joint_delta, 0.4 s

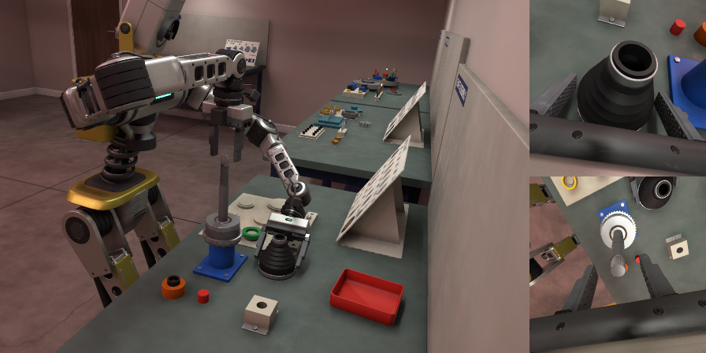R joints 113 37 -92 117 -68 92 0, 348 -105 312, 0 0 -100, 98 -17 0, 56. L joints 60 19 -90 64 -53 39 -80, 488 -57 32, 0 -82 -57, -100 0 0, 104. Torso joints 412. Base. Camera 745 -1009 632, -29 89 -35, 94 33 7

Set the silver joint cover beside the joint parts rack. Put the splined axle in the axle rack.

R501499500500501500501500 L508523500524500504508500 B500500500
